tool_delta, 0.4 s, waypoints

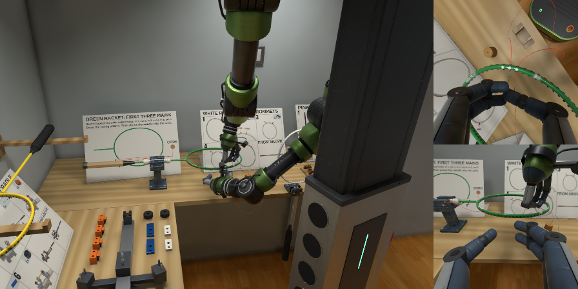R 18 651 1122, -19 24 95, 97 -10 22, 29, tips 0 -24 145, 12 22 146, -12 22 146. L 85 665 1276, 14 97 22, -54 26 -80, 0, tips 0 5 128, 12 -4 130, -12 -5 131. Base. Camera 1561, 1 42 91, 100 -3 0

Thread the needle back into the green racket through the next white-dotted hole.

R500500500500500500499t500500500i500500500m500500500 L502502499t500498499i500503499m500502499 B500500500
